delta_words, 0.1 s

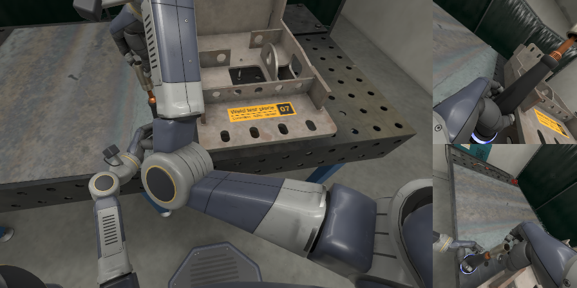R -166 269 379, 0 100 -1, -81 1 59, 10, tips 15 30 124, 15 65 125, 6 45 63, -10 43 56, -22 42 51. L -154 502 377, 86 22 47, 48 0 -88, 39, tips 15 -20 124, 21 -72 125, 4 -76 125, -12 -79 121, -27 -87 110. Head -9 56. Camera 641, 0 83 55, 100 0 0

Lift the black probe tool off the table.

R down 5 near 1 tipright 1 close 10t502517495i502483495m500500500r500500500l500500500 L up 1 tipaway 0 close 15t504459484i500523493m500513497r500506500l500499500
